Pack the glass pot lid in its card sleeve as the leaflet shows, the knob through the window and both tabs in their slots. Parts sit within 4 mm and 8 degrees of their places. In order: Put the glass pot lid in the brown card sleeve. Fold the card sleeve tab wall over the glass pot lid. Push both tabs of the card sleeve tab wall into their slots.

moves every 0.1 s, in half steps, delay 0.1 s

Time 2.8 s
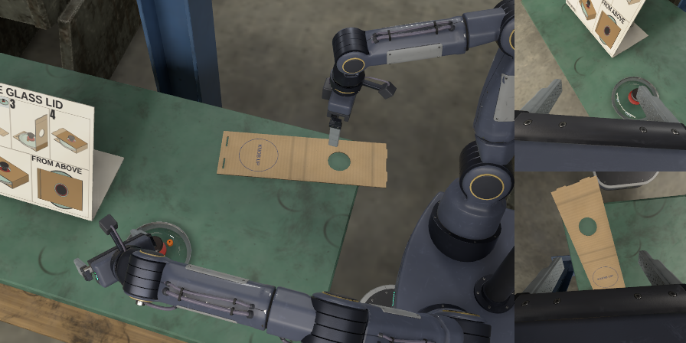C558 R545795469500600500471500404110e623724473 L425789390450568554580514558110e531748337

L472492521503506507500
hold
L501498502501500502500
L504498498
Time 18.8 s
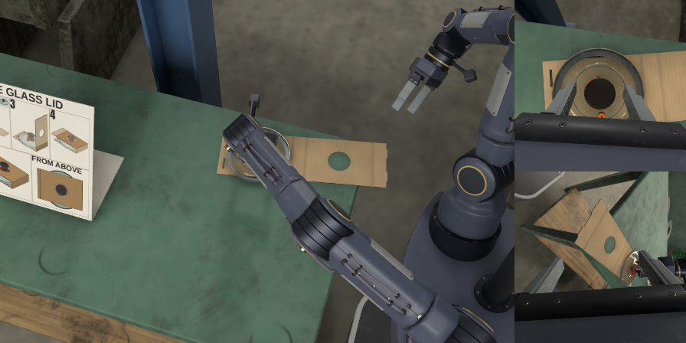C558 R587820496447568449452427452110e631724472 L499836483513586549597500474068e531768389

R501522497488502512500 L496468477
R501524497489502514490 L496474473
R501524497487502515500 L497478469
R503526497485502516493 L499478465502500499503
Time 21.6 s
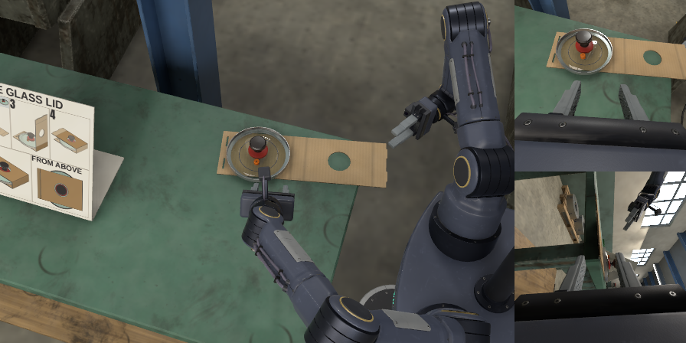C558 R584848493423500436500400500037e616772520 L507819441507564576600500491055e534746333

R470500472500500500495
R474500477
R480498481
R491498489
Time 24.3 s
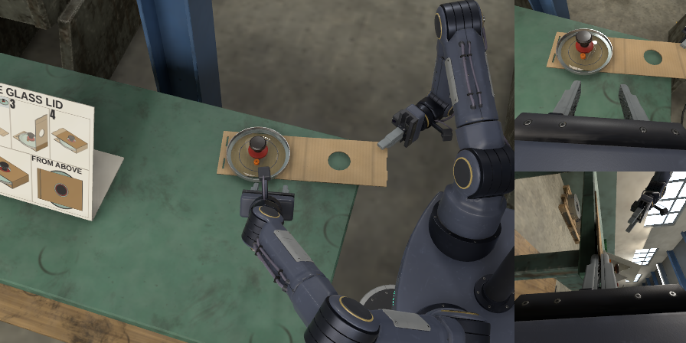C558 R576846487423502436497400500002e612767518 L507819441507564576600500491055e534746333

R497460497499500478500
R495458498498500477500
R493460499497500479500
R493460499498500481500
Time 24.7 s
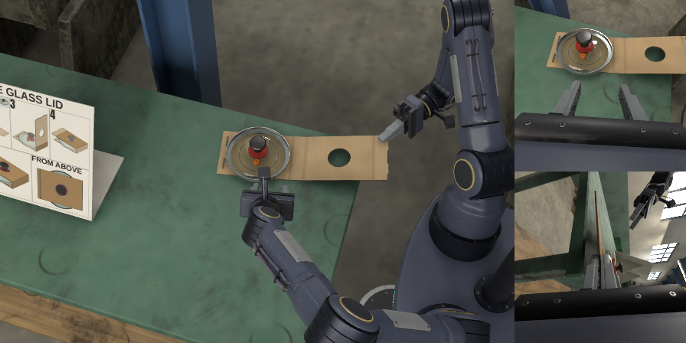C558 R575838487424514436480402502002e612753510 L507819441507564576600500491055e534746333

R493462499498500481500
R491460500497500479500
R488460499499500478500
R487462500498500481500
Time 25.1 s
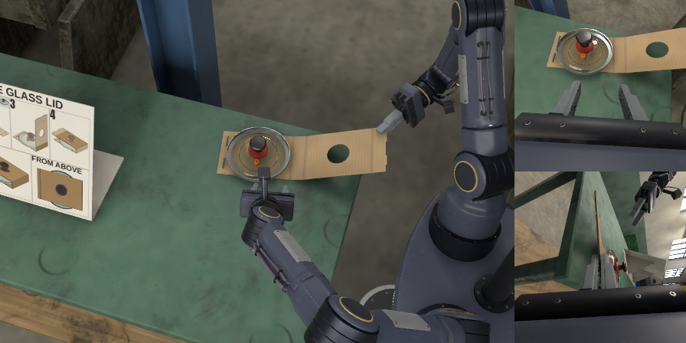C558 R573830487427525436465406504002e614742499 L507819441507564576600500491055e534746333

R485464500498500481500
R483464501497498479500
R483464501497500479500
R482466499498500481500
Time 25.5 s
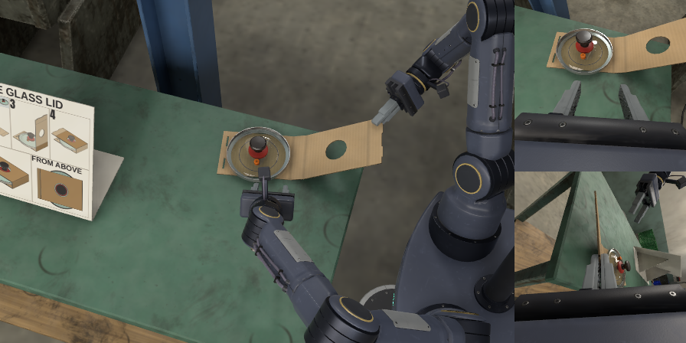C558 R569822487432535435450413505002e618733489 L507819441507564577600500491055e534746333

R478464501498500481500
R477462502497500479500
R474464501498500477500
R473466499497500479500
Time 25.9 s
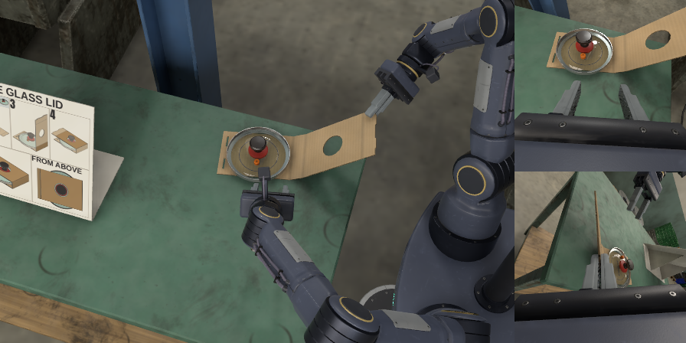C558 R565815488439545435437422506002e622728481 L507819441507564577600500491055e534746333

R471466500497500479500
R474470501497500479500
R485480500499500487500
hold
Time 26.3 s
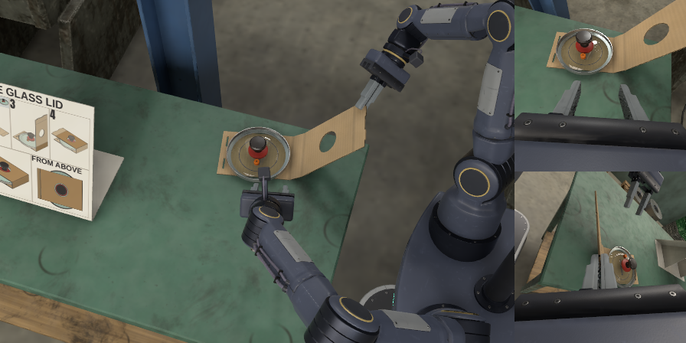C558 R558808488447554434425434507002e624726477 L507819441507564577600500491055e534746333

R502498499
R502498499
R500498500499500498500
R496494500498500496500
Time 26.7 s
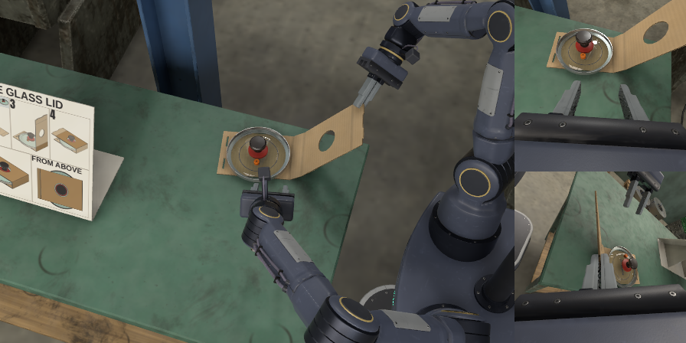C558 R558807489448554434424435507002e624726477 L507819441507564577600500491055e534746333

R490488498498500492500
R482480499498500486500
R474476501496500482500
R470476501496500482500
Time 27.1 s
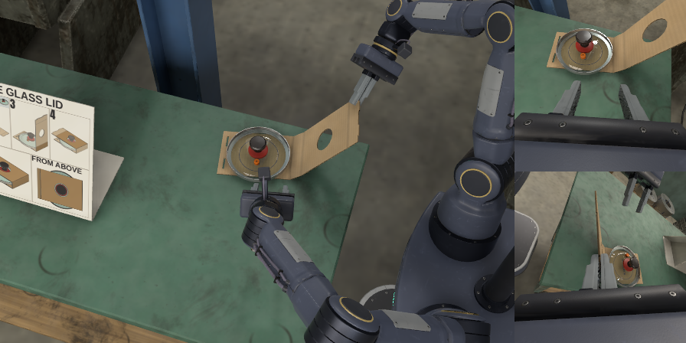C558 R554804489453558434419442507002e623726477 L507819441507564577600500491055e534746333

R467476500496500482500
R467478500498500481500
R468478502497500479500
R468480502497500479500
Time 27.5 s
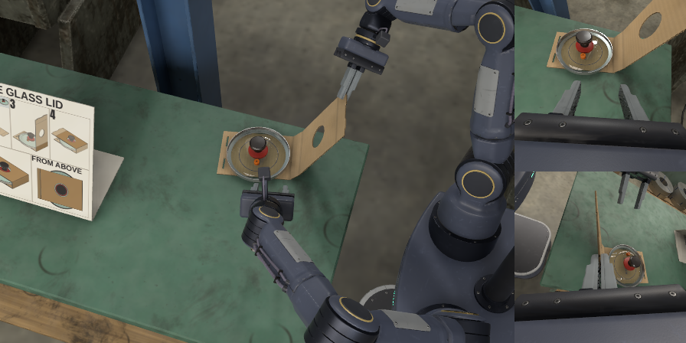C558 R547799490462564433411456508002e619727478 L507819441507564577600500491055e534746333

R468482502496500482500
R465484501496500482500
R465484501498500481500
R465486501497500479500
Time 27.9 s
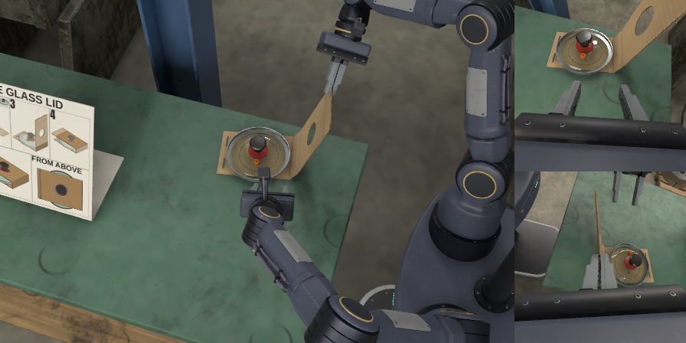C558 R539796490473568432405470508002e611729481 L507819441507564577600500491055e534746333

R463488501497500479500
R463490501496500482500
R465490501496500482500
R465492501497500479500
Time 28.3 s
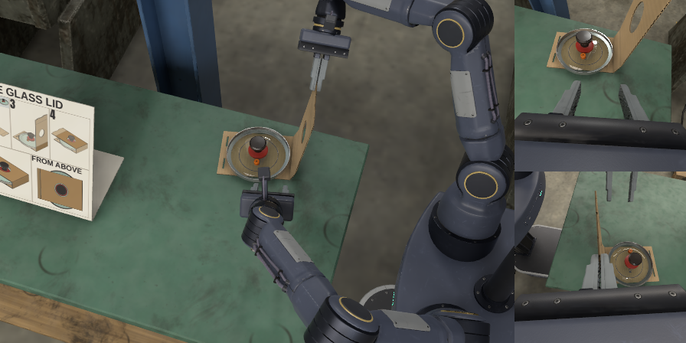C558 R531794491484570431401486509002e600733483 L507819441507564576600500491055e534746333

R463494501497500479500
R463494501496500482500
R463494501496500482500
R467498500497500484500
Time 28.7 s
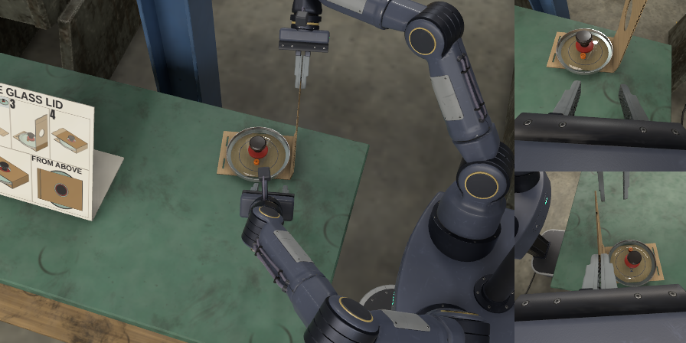C558 R522793492495571430400502509002e588740485 L507819441507564577600500491055e534746333

R475500498499500487500
R488498499498500492500
hold
hold
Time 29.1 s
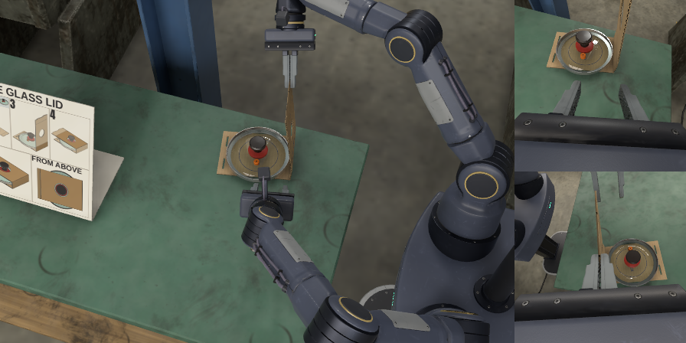C558 R518793492501571429401511509002e580746486 L507819441507564576600500491055e534746333

hold
R501498497 L503496503506500499503
L506490508514500498497
L508486512521498497500
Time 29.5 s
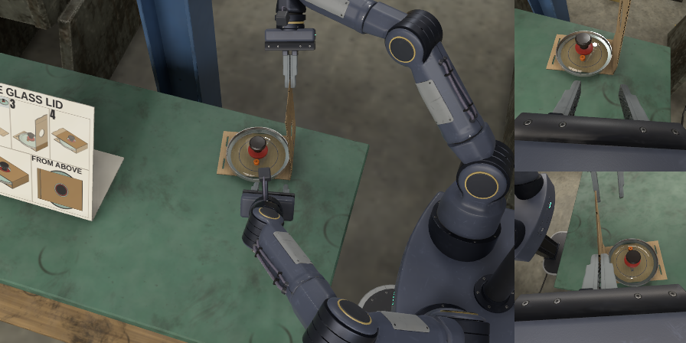C558 R518793492501571429401511509002e579746486 L507818441507561579600500491055e533747332

L508484512523498496495
L510482513524500495505
L509478516527500496490
L509478516529498496500
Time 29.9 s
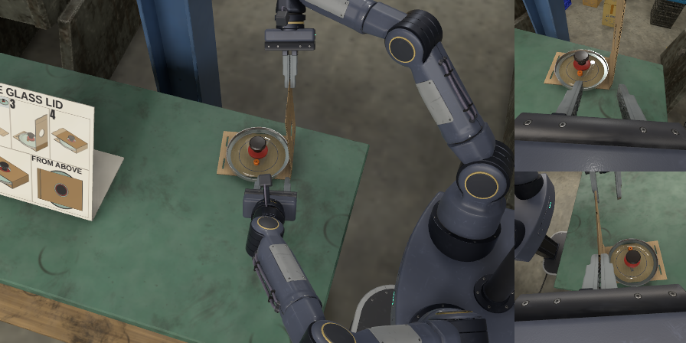C558 R518793492501571429401511509002e579746486 L509815445508547588600498492050e528755326

L509478516531498495496
L510476517532498494500
L510474517534498493496
L511474515534498493500
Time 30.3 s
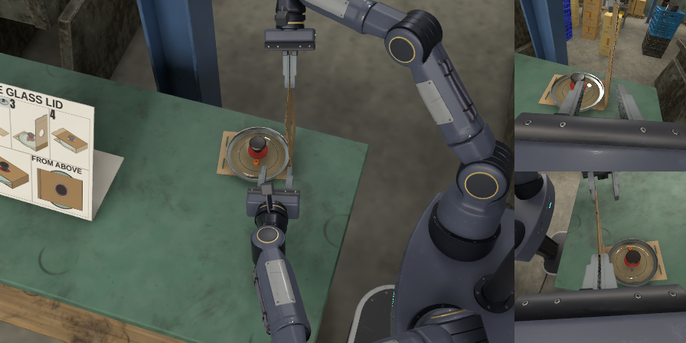C558 R518793492501571429401511509002e579746486 L510810449508525596600496493043e521772318

L511474515534498493500
L512474517533498496500
L512474517533498496496
L510476513532498494500
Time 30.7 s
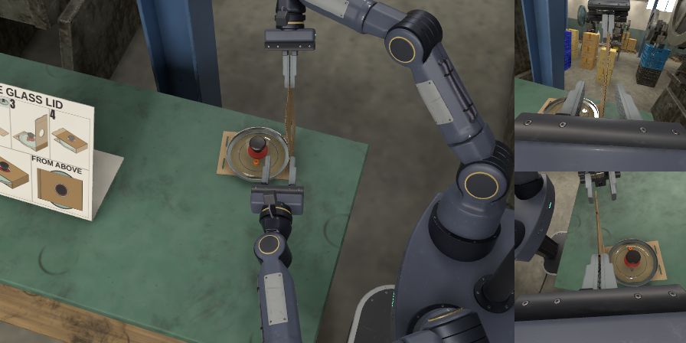C558 R518793492501571429401511509002e579746486 L512805452507500600600494493039e516798316

L508476512532500494500
L509478511531500495500
L509480511527498496497
L509480509526498495500
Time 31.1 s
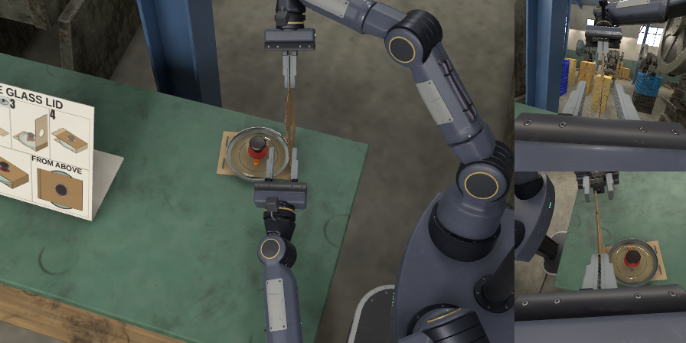C558 R518793492501571429401511509002e579746486 L514800455506476597599492492036e517824321

L508482507524498495500
L508484507521498497500
L508488507516500497500
L504494505510500498500
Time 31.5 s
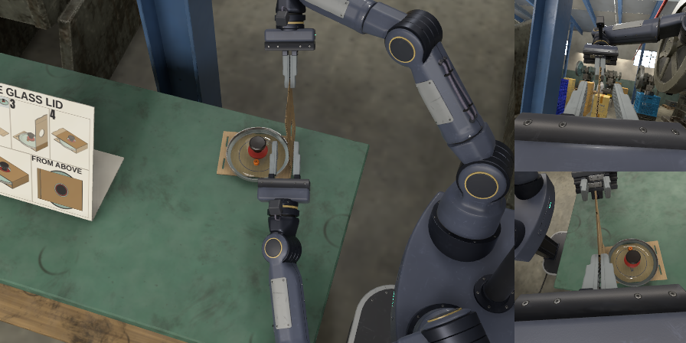C558 R517793492501571429401511509002e579746486 L514795456503461592599492493036e522842328

R504502505 L504510505497500499503
hold
R502498505
L505500506498500501500
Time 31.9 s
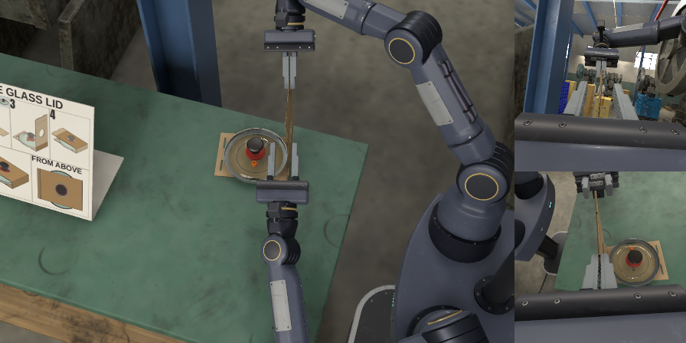C558 R517793491501571429401510509002e579746486 L514796455503460592599492493040e522843329

L505500506498500501496
R502498504500502500500 L503496503500500500500 B500500500
hold
R503498503 L504496505500502500506
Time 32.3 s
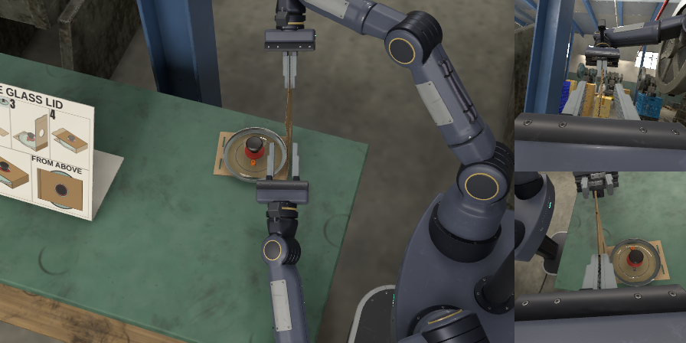C558 R518793492501571429401510509002e579747486 L514796456503461592599492493037e522843328

L503498497500500500500
L504498489
L501500484
L501500484
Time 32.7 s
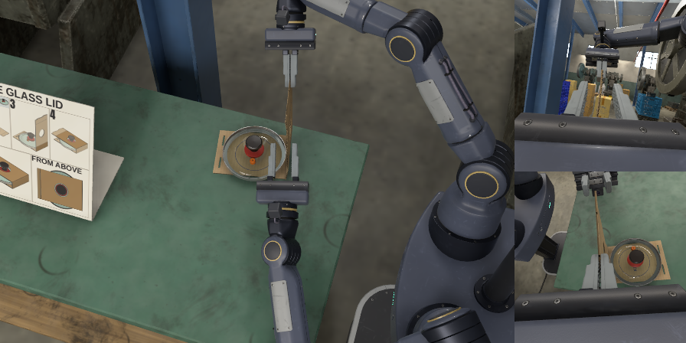C558 R518793493501571429401510509002e580746486 L514796455503461592599492493035e522843327

hold
hold
hold
hold
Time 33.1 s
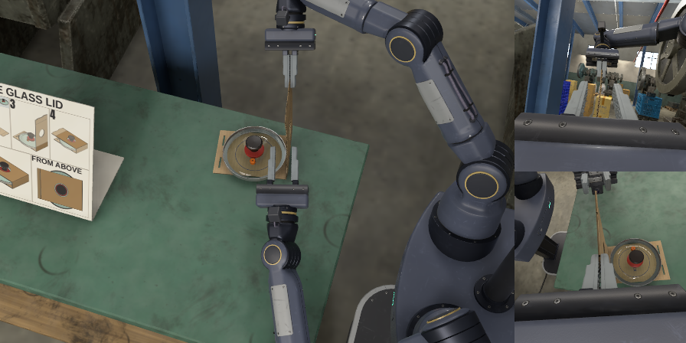C558 R518793492501571429401510510002e580746486 L514796453503461592599492493035e523843325

hold
Le494488496
Le490478493
Le490474492
Le490472492
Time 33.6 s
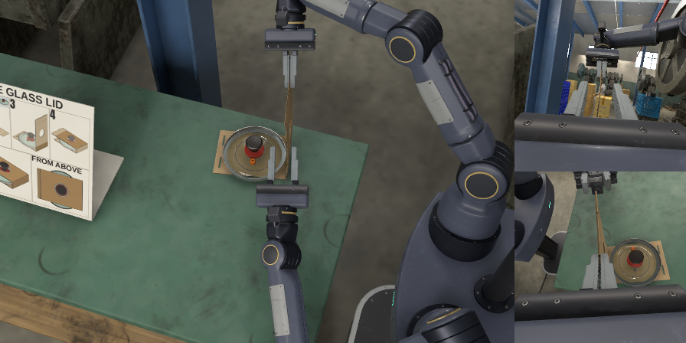C558 R518793492501571429401510510002e580746486 L514796453503461592599492493035e522840324

Le490472492
Le488468492
Le487460491
Le485454491
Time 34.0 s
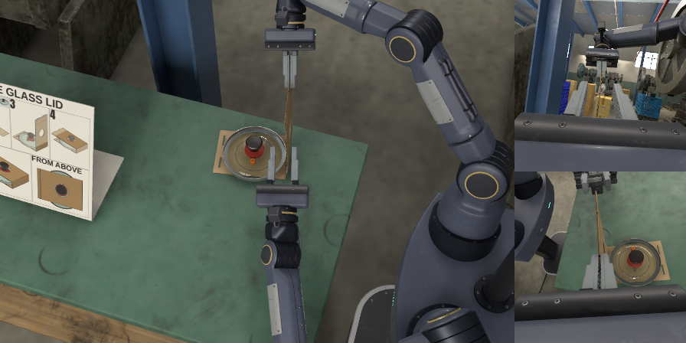C558 R518793492501571429401510510002e580746486 L514796453503461592599492493035e520834323

Le484446494
Le482434495
Le483424497
Le484414503
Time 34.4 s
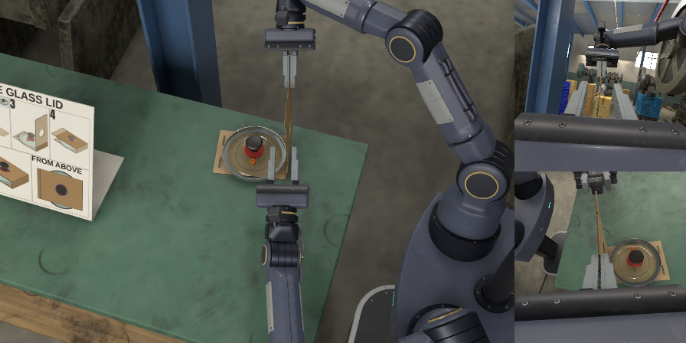C558 R518793492501571429401510510002e580746486 L514796453503461592599492493035e516822321

L504498498e486404508
Re495504502 Le490400518
Le495398528
Le501398535
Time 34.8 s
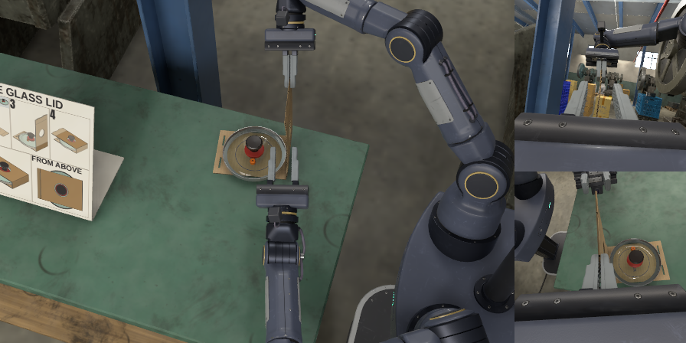C558 R518793492501571429401510510002e580746486 L514796453503461592599492493035e513802322

Le506404541
L502498499e511406548
Le516414554
Le520420559
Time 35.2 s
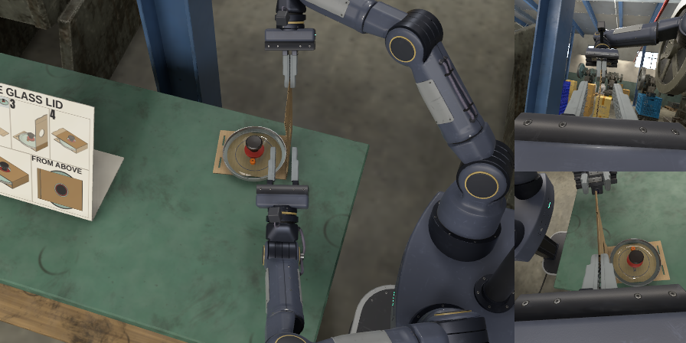C558 R518793492501571429401510510002e580746486 L514796453503461592599492493035e515780331

Le525426564
L502498499e524442557
hold
hold
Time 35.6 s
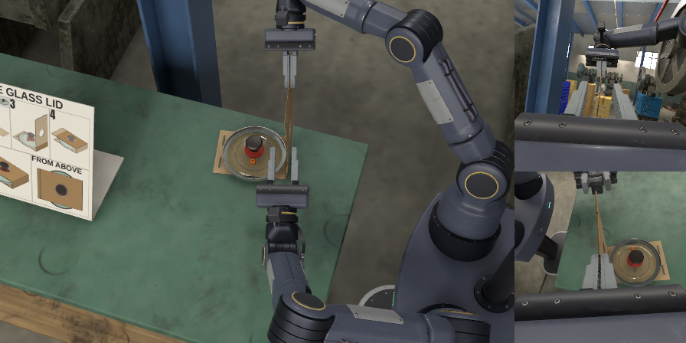C558 R518793492501571429401510509002e580746486 L514796453503461592599492493035e520764344

hold
hold
L502498499500500500503
L503496507
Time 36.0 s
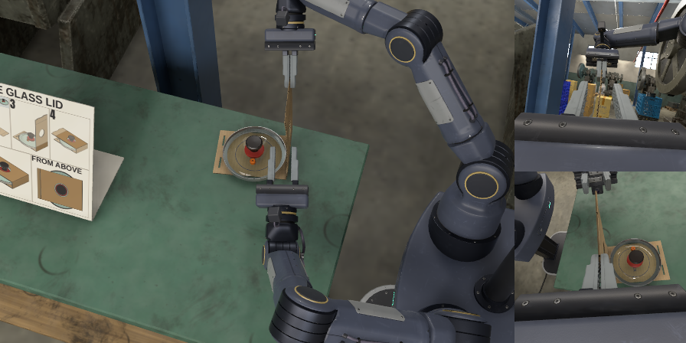C558 R518793492501571429401510509002e580746486 L514796453503461592599492494035e520763344

L505494515502500499495
L505492522502502499500
L505490526502502499492
L505488531502502499492
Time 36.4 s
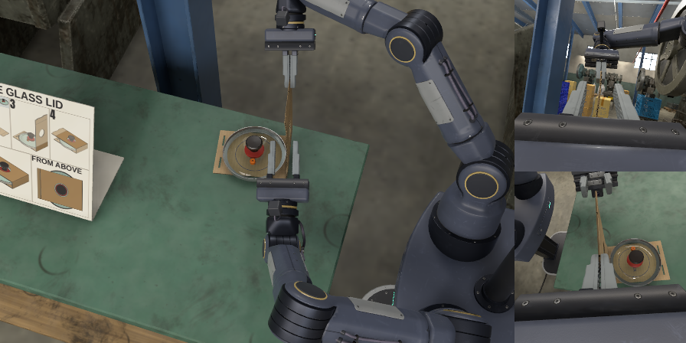C558 R518793492501571429401510509002e580746486 L514795457503460592599491493038e520764347

L506490532
L505490531502500499497
L506490528502500499496
L505492522501502497500
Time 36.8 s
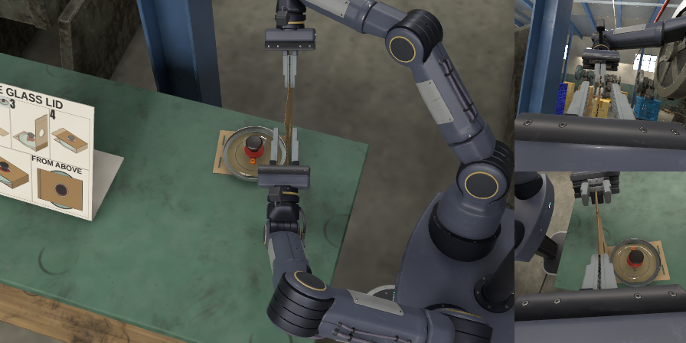C558 R518793492501571429401510509002e580746486 L515793465504459591599490492030e519765352

L505494515
L502496510
hold
hold
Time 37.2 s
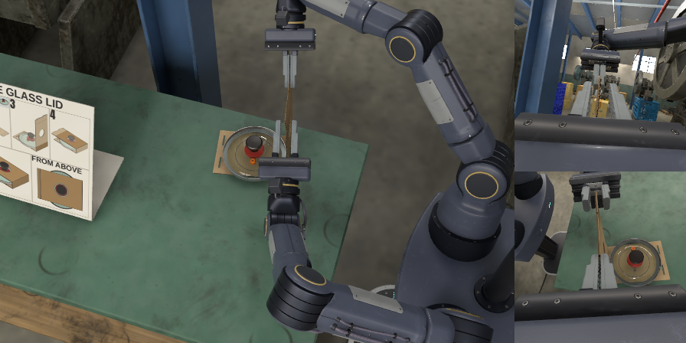C558 R518793492501571429401510509002e580746486 L515792468504458591599489491024e519766355

L503498497
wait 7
L502498499501500502491
L499496498501500502476
hold
L501498497
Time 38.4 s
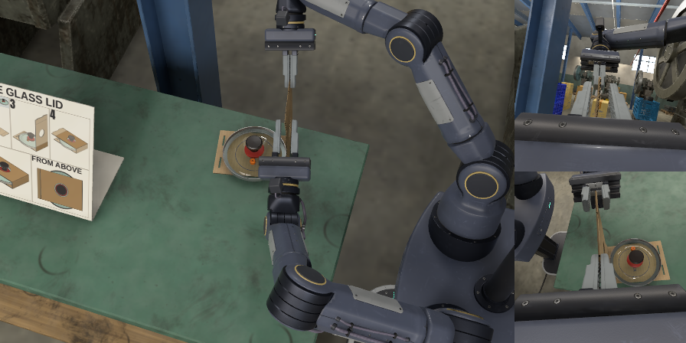C558 R518793492501571429401510509002e580746486 L515792468504458591599490491023e519766355

hold
hold
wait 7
R503498497500500500537
hold
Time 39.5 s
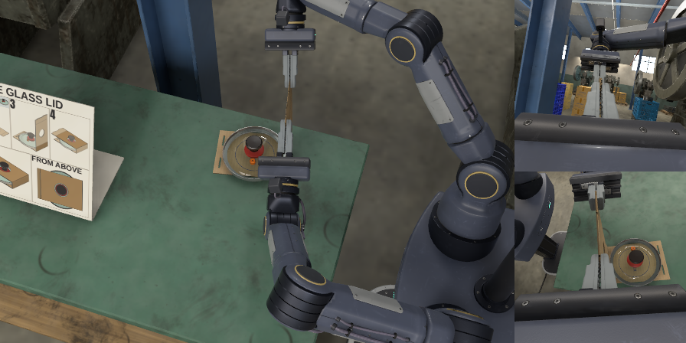C558 R518793492501571429401510509002e580746486 L515792468504458591599490491002e519766355

hold
R501498497
hold
hold
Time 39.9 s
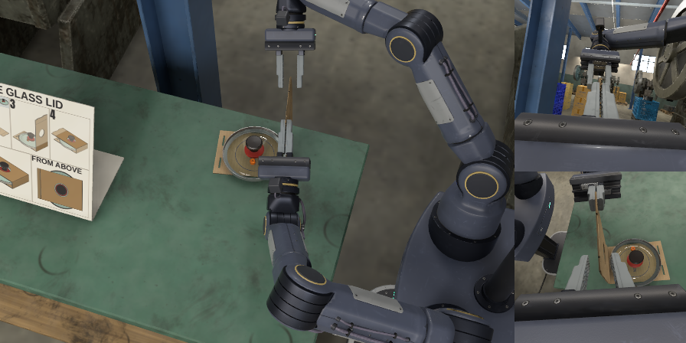C558 R518793492501571429401510509038e580746486 L515792468505458591599490491002e519766355

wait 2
R503490501500502500500
R502478510498504501500
R504470518495508504504
R502472523495510504500e516512530
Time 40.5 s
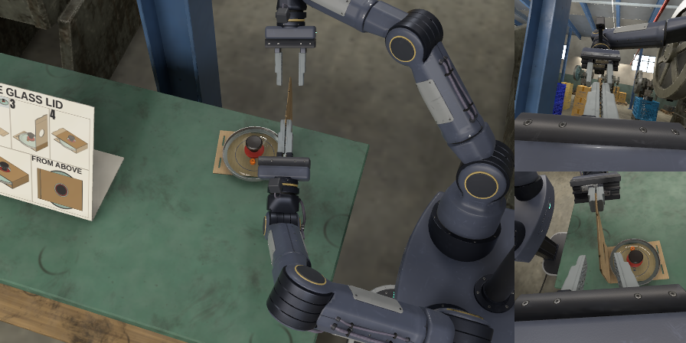C558 R518791493500570429401510511039e580746487 L515792468505458591599490490002e519766355

R502478528494512505509
R499492531494514505500
R491506533492516506515
R481518535492516506500
